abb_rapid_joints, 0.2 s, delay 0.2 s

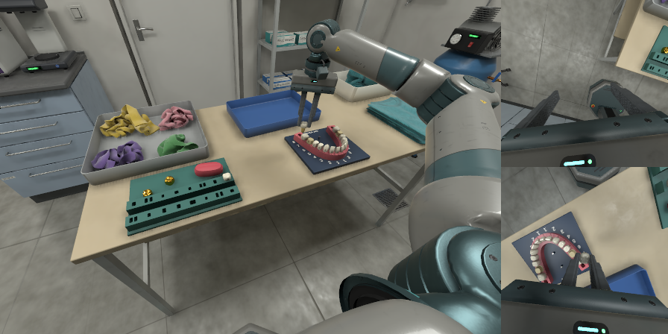R joints 91 65 -77 91 -89 104 -112, 589 -494 136, 0 1 -100, 66 75 0, 23. L joints 117 71 -85 116 113 -113 69, 441 421 264, 0 0 -100, 33 -94 0, 128. Torso joints 627. Base. Head -28 44. Camera 127 -38 517, 64 -33 -69, -46 -89 0
T_ROB_R: MoveAbsJ [91.1,64.9,-76.7,91.4,-88.7,104.1,-111.8], vmax, fine, tool0;
T_ROB_R: g_MoveTo 22.8;
T_ROB_L: MoveAbsJ [117.0,71.4,-85.0,116.3,112.7,-113.1,69.3], vmax, fine, tool0;
T_ROB_L: g_MoveTo 128.0;
Set_torso [627.3];
Set_base [0.0,0.0,0.0];
Set_head [-27.6,43.8];

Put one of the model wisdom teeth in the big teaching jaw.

T_ROB_R: MoveAbsJ [91.6,65.3,-76.7,72.2,-94.1,104.3,-145.9], vmax, fine, tool0;
T_ROB_R: g_MoveTo 0.0;
Set_head [-27.5,43.7];
